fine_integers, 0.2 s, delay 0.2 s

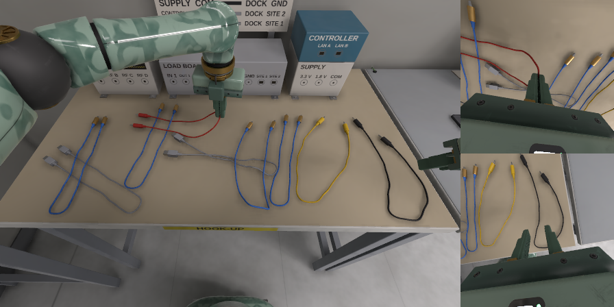R 379 -398 131, 40 1 -92, 0 -100 -1, 30. L 572 26 88, 4 1 -100, -14 -99 -1, 2. Base. Head 0 54. Camera 153 0 472, 59 0 -80, 0 -100 0
37894,-39822,13067,-30686,32,-6395,3038,57227,2593,8829,-31215,2225,-632,200,0,0,0,0,9338

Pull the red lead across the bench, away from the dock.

37883,-39825,13077,-30694,35,-6395,3038,57967,7682,18921,-31094,2252,-2203,0,-23,-1,1,0,9317
